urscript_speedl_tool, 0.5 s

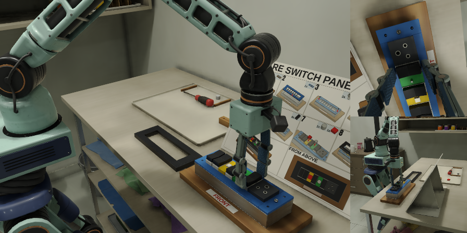R 151 448 608, 0 100 1, -83 0 -56, 55. Base. Camera 545, -2 44 90, 100 6 0

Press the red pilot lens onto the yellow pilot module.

speedl(in_tool([-0.114, -0.002, -0.060, -0.01, 0.01, 0.05]), a=5)
rq_move(192)
set_base([0.000, 0.000, 0.000])
